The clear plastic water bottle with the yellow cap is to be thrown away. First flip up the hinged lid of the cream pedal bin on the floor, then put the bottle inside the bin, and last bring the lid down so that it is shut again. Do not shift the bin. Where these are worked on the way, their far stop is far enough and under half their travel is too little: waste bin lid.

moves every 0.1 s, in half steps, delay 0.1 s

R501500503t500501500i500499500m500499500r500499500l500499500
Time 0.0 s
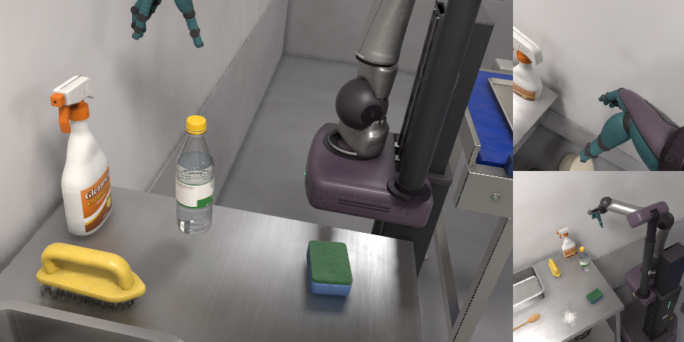C533 R466578483500600500402500519096t515488623i521606624m504606625r487607622l472604602e577530513

R498510510500502500500t500511501i500488501m500488500r500488500l500491505
R494530523499506497500i500487501l500492504
R491558546498512493500t500515501i500487501m500488500r500489500
R492586567497516490500t500512500i500490500m500489500r500489500l501490504
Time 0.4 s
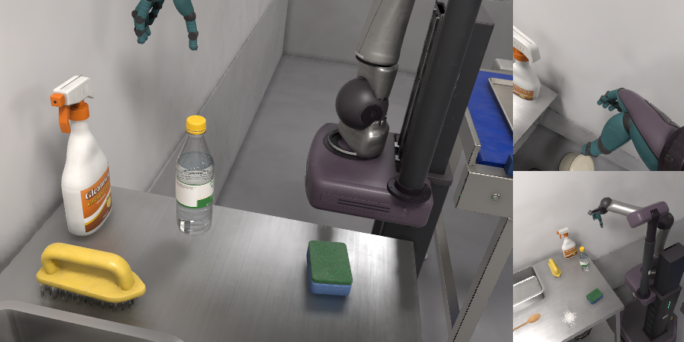C533 R465582486502600500402502522079t515500624i521592626m504594625r488595622l472595607e576530512

R493602581497518490500t500510501i500496500m500497500r500493500l500495502
R497608584498520493500t500504500i500497500m500496500l500496501
R503608584498518495500t500508500i500497500m500498500r500498500l500498500
R507608586498518495500t501519498i500491500m500494500r500498500l500499500
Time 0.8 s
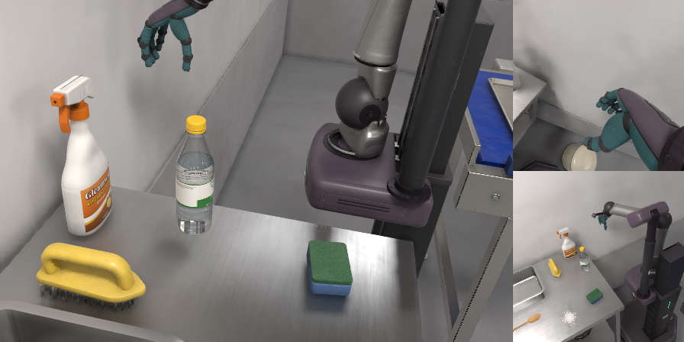C533 R464600499507600498406507532063t515510625i521586626m504588625r488588622l473588609e573530511

R512610588498516495500t500504500i500497500m500498500
R517610587499514497500t500493500i500502500m500499500
R524610586501512498500
R528610585500510500500
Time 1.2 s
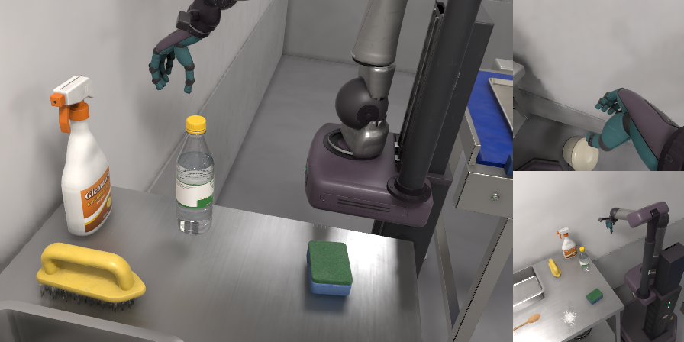C533 R466619514509600496409510540059t515511625i521585626m504585625r488586622l472588609e570529511

R531608584500508500500
R533608585500508500500
R535604583501506503500
R541602586
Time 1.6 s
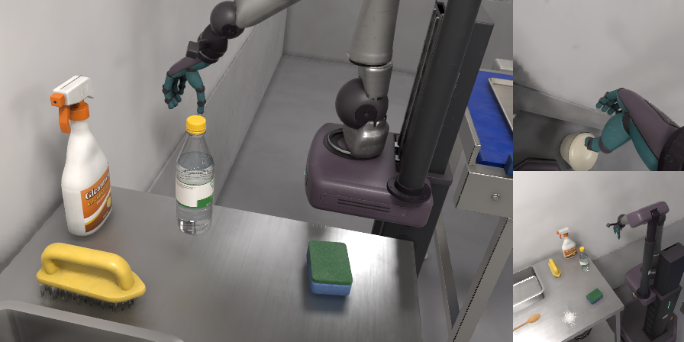C533 R471638528509599495411510544062t515509625i521585626m504585625r488586622l472588609e562530511

R545600585502502505500
R549600586502500505500
R550598583504496506500
R553596582504492508500
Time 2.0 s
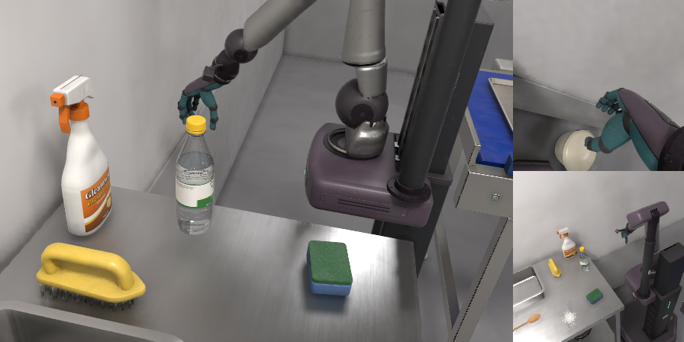C533 R479655542506600497411507544062t515509625i521585626m504585625r488586622l472588609e551531515

R557590581505490510500
R561584582506488513500
R569580583505484515500
R578578584507478515500
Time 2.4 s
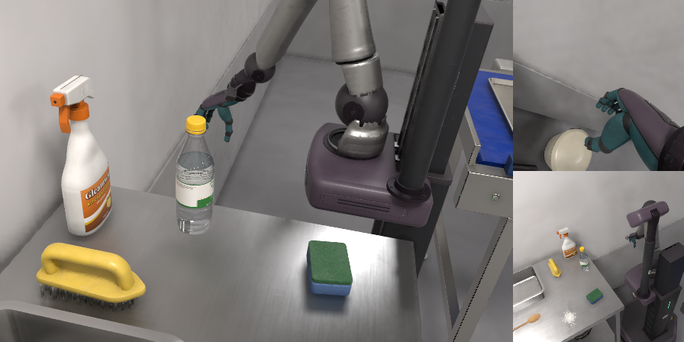C533 R488670557500600500407500538062t515509625i521585626m504585625r488586622l472588609e540536530

R588574584506474519500
R596572580507472522500
R602568576505472525500
R606564571506470530500
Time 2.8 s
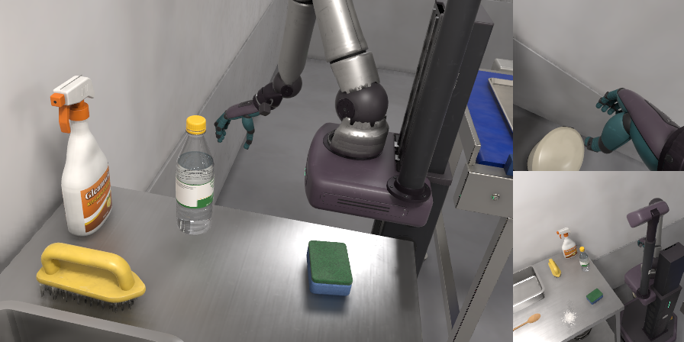C533 R505684573486599503403486520062t515509625i521585626m504585625r488586622l472588609e537548554

R610562566505472534500e545612655
R615560564505474538500
R620562555504478542500
R624566544503484544500
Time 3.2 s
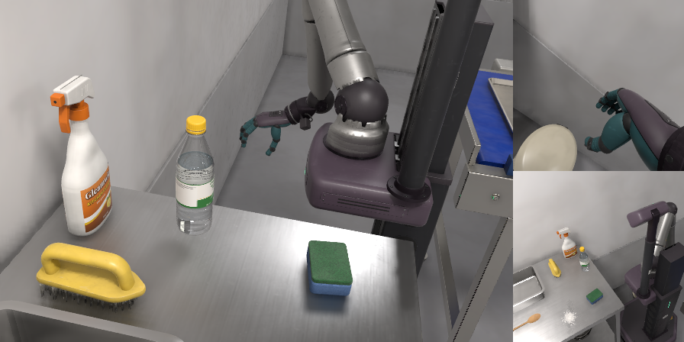C533 R521693582467594503406467507062t515509625i521585626m504585625r488586622l472588609e546568580

R627570532501490543500
R623574524501496543500
R609572517500500540500
R589562512502504535500
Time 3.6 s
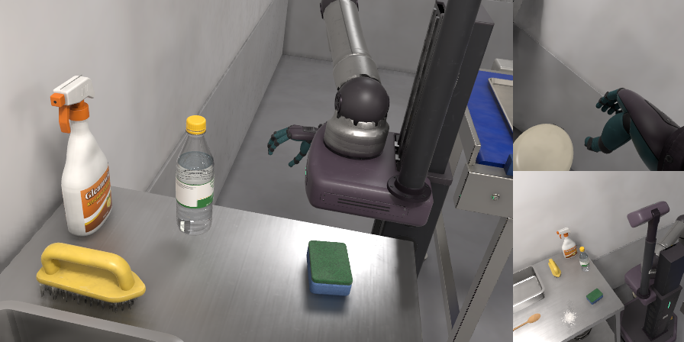C533 R541705588444583501417444503062t515509625i521585626m504585625r488586622l472588609e568594595

R559544507502506524500
R531524503
hold
hold
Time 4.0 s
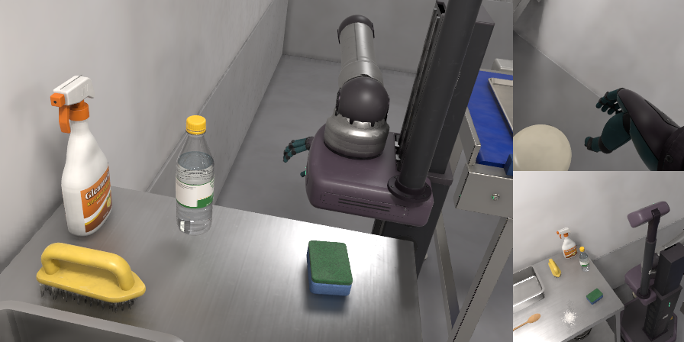C533 R548710588436577503424436504062t515509625i521585626m504585625r488586622l472588609e577606597

hold
hold
R500506500e500504500
R500516500e503516499
R501532498e503532499
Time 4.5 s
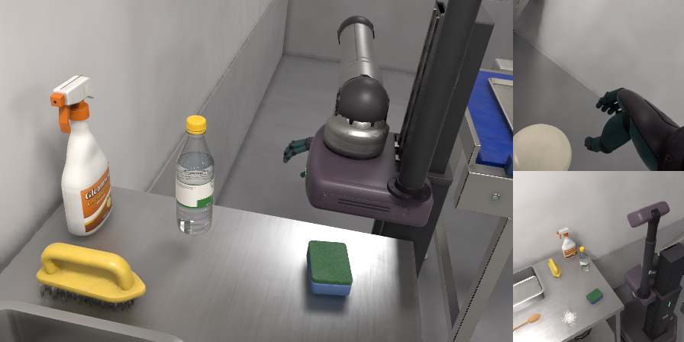C533 R548711589436577503423436504062t515509625i521585626m504585625r488586622l472588609e578607597

R499546497e500546500
R499558497e500558500
R498566499e499566502
R500564500e502564501
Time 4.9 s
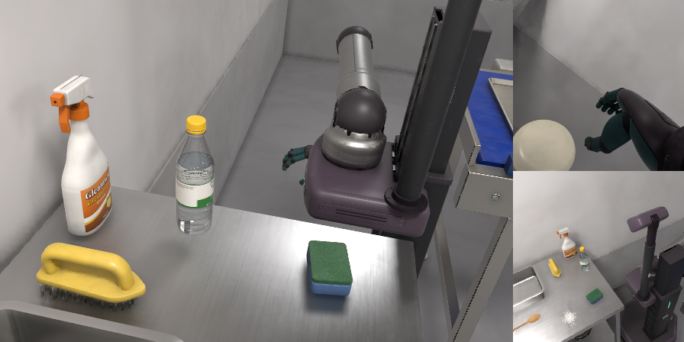C533 R548720589436577503423436504062t515509625i521585626m504585625r488586622l472588609e578616597

R500560500e502560501
R501552498e500554500
R499552497e500552500
R501552498e500552500
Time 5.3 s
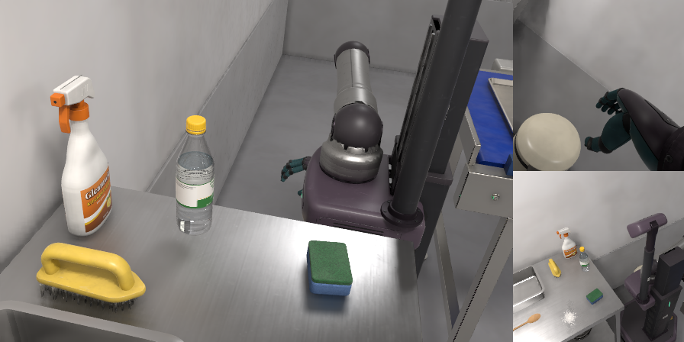C533 R548730589436577503423436504062t515509625i521585626m504585625r488586622l472588609e578626597

R501550498e500550500
R501548498e500550500
R499546497e498546499
R498552499e500552500
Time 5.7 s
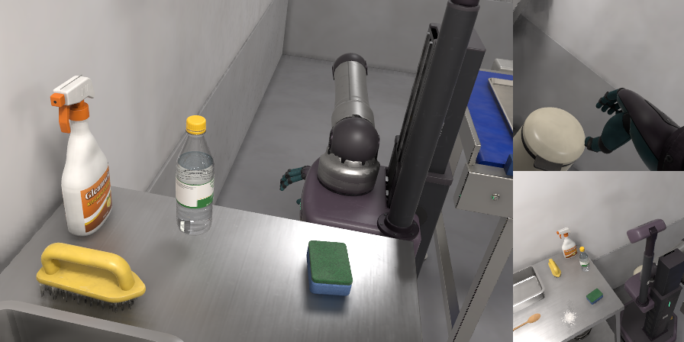C533 R548739589436577503423436504062t515509625i521585626m504585625r488586622l472588609e578634597

R500552500e500552500
R500550500e500550500
R501548498e500548500
R501546498e498546499
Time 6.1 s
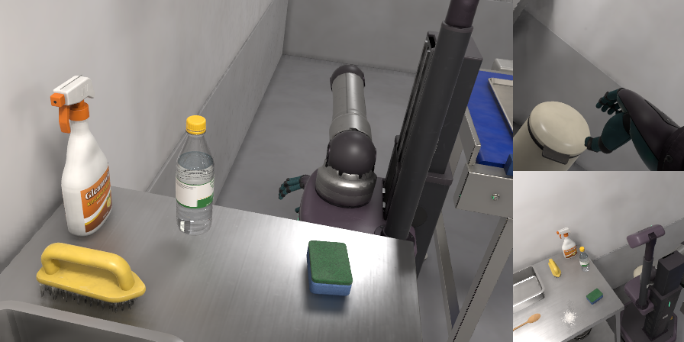C533 R548748589436577503423436504062t515509625i521585626m504585625r488586622l472588609e578643597

R501538498e496540499
R500526500e501528498
Re498512499
hold
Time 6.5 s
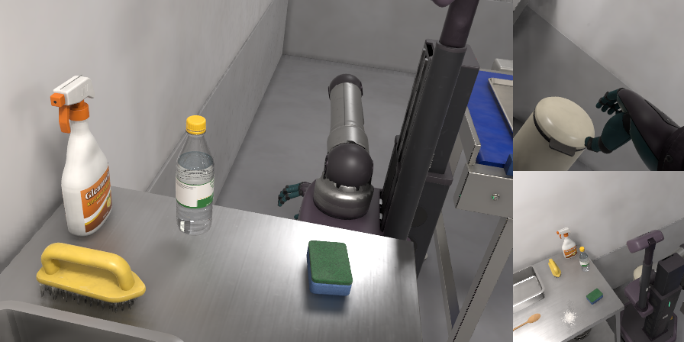C533 R548753589436577503423436504062t515509625i521585626m504585625r488586622l472588609e578648597

hold
hold
hold
R497522497501498503500
R493546495500498506500
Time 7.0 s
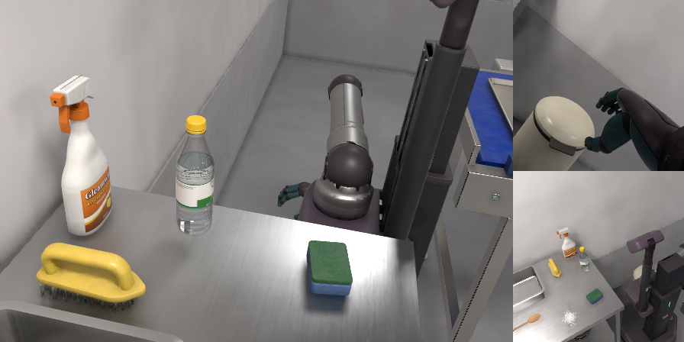C533 R548753589436577503423436504062t515509625i521585626m504585625r488586622l472588609e578649597

R490578492500498513500
R486598491501498515500
R481612489502498518500
R473612488503498516500
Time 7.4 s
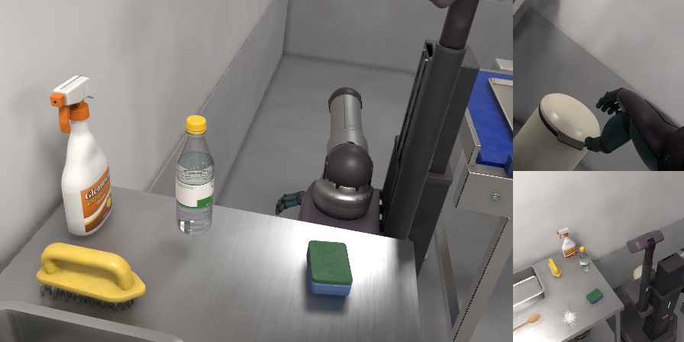C533 R546766588431572502428431503062t515509625i521585626m504585625r488586622l472588609e581667597

R466594489500498511500
R462568494500498506500
R460538498
R462514499
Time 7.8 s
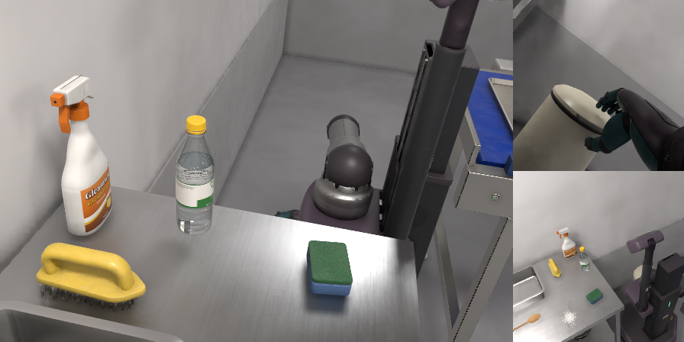C533 R540782586426567501433426502062t515509625i521585626m504585625r488586622l472588609e580683594

R472494500e492490504
R485480501
R496464500
R497448501
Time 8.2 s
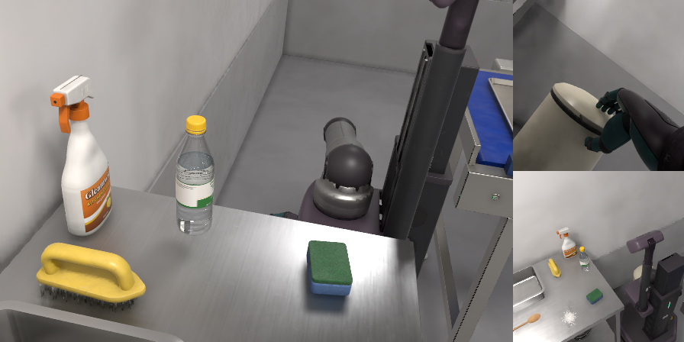C533 R536780586426567501433426502062t515509625i521585626m504585625r488586622l472588609e579680595

R496432500501498498500
R491416501501496498500
R485398501501494496500
R476384502501492496500
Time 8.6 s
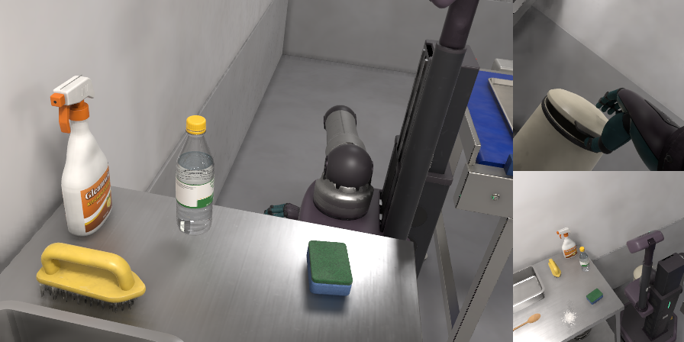C533 R535769587427568501432427501063t516507624i521585626m504585625r488586622l472588609e576666598

R464376499500492496500t499502500
R452374497499492497500e457366490
R443378494499494497500t499503500e460368481
R436382493501494498500e453372472
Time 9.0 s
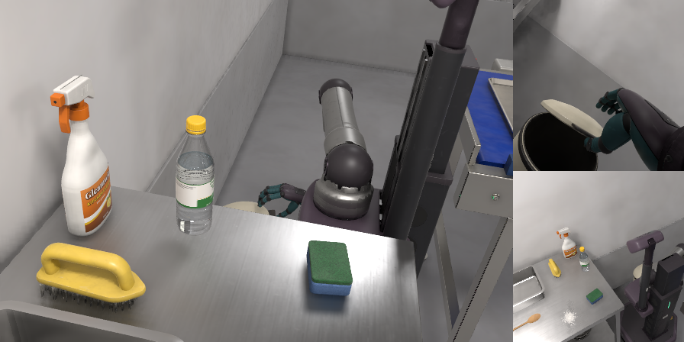C533 R529748587428570498430428498064t515507624i521585626m504585625r488586622l472588609e569644597

R426388492501492498500e447378463
R415396492501492498500
R404406494499492497500t500503500
R395414495500494496500
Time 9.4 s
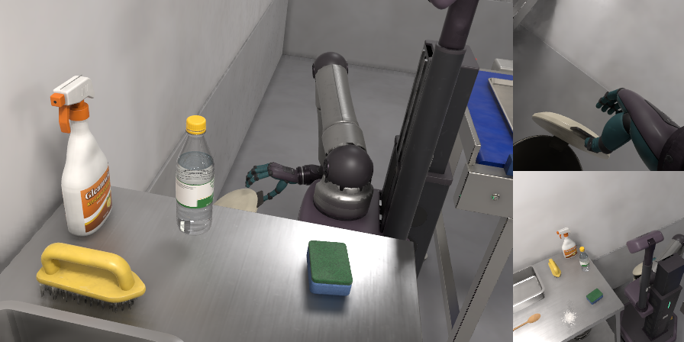C533 R514728585430571495429430495063t514507624i521585626m504585625r488586622l472588609e559624590

R388422492500494496500t500504500
R384432491501494496500
R380442490501494498500
R378454489501494498500t501502500
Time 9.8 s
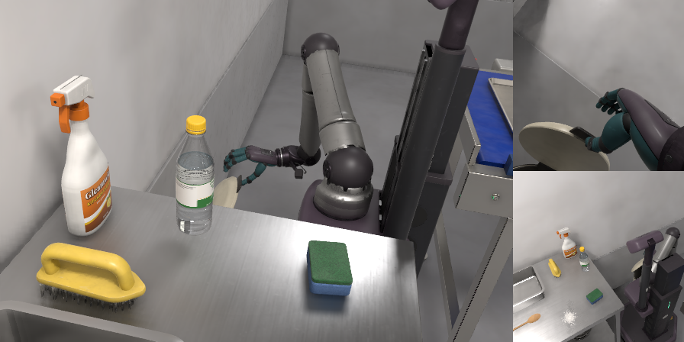C533 R497717584432573492427432492061t514509624i521585626m504585625r488586622l472588609e549611580

R384466491501494498500
R394476493501494498500
R410484494501496498500t501501500
R427488496
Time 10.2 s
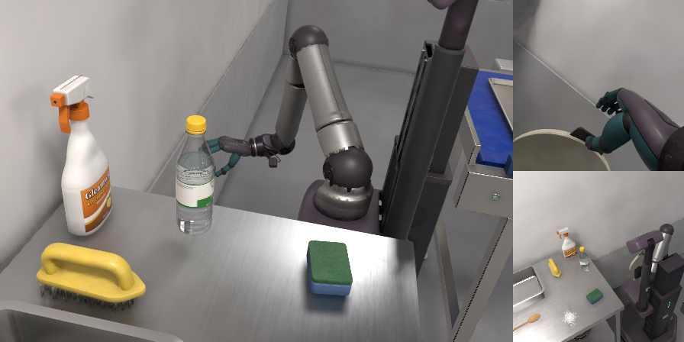C533 R478712583434574490427433489061t514510624i521585626m504585625r488586622l472588609e541608575

R454494498
Rt501499500
Rt500499500
hold
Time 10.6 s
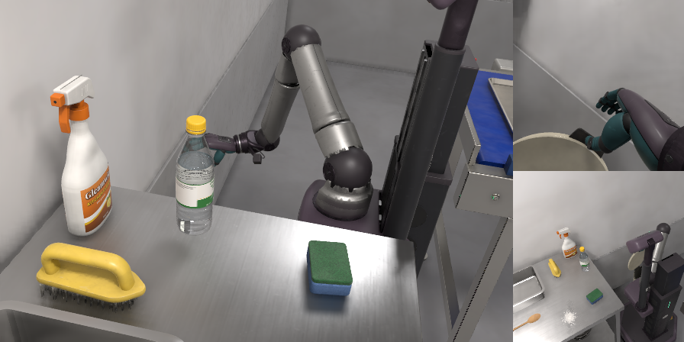C533 R470711583434575489426433489061t515510624i521585626m504585625r488586622l472588609e539608574

Rt500499500
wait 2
R503498499500498500500
hold
R503498499
hold
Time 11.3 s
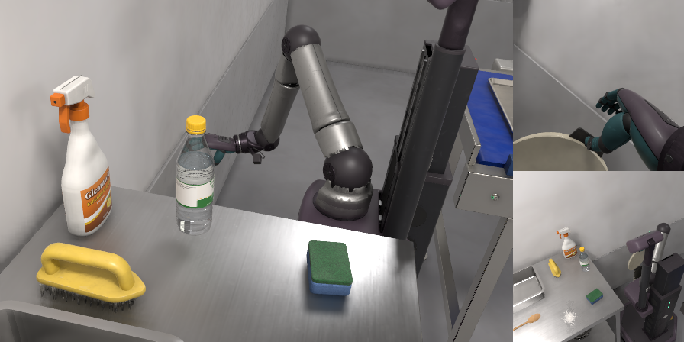C533 R470711583434574489426433488062t515509624i521585626m504585625r488586622l472588609e539608574

R503498499
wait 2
R513478494501508496500t500495500i500504500m500504500r500504500l500502500
R521456489501516492500
R528424470503526486500l500502499
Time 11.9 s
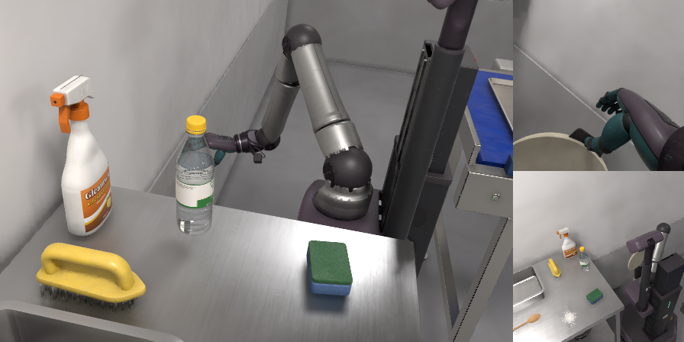C533 R472708582435576492425435491068t515505624i521588626m504588625r488589622l472590609e540604571

R524404451503534482500t500499500l500502499
R511398430501536479500
R496400413499534478500l501499500
R483406402497530480500
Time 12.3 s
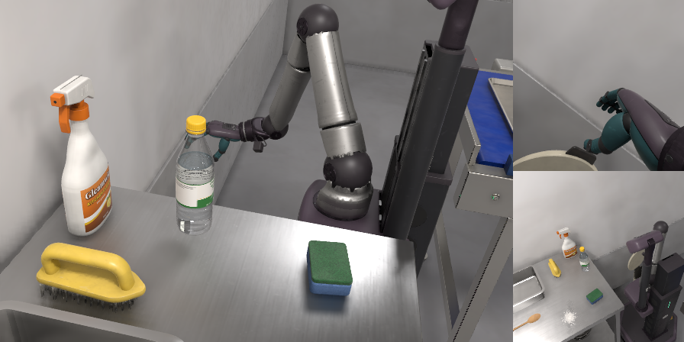C533 R474693573444583504418444506070t515504624i521589626m504589625r488590622l472591608e547584548

R474408397496526482500
R469410393498520482500
R465412393498516482500
R462412396497512484500
